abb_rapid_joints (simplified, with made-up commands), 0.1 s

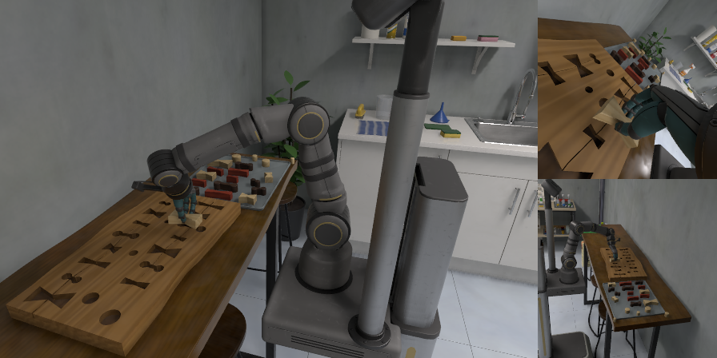R joints -6 8 18 106 -38 83 125, 423 40 89, 6 0 -100, 2 -100 1, 11, tips 13 28 104, 20 51 105, 5 51 105. Torso joints 590. Base. Camera 1 746 580, 24 -87 -43, -96 -27 1
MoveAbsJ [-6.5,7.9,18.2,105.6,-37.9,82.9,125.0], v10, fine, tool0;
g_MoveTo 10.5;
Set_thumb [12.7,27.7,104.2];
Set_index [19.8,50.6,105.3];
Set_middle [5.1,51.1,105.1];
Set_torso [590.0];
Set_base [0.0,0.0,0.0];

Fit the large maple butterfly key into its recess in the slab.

MoveAbsJ [-13.0,16.5,21.8,96.6,-38.9,88.6,132.4], v400, fine, tool0;
g_MoveTo 0.0;
Set_thumb [14.0,42.0,99.3];
Set_index [18.9,44.0,103.2];
Set_middle [4.6,44.3,102.0];
Set_base [0.1,0.1,0.0];
